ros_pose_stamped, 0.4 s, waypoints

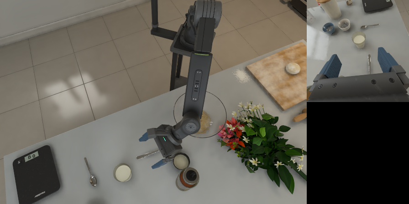R 612 18 209, 59 -54 -59, -67 -74 1, 94. Camera 748 107 900, -42 -20 -89, -37 93 -3
pose: {position: {x: 0.6118, y: 0.0175, z: 0.2086}, orientation: {x: 0.833, y: -0.319, z: 0.420, w: 0.166}}
gripper: {position: 0.0940}

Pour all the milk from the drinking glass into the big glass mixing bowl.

pose: {position: {x: 0.6487, y: -0.0209, z: 0.1427}, orientation: {x: 0.833, y: -0.310, z: 0.428, w: 0.162}}
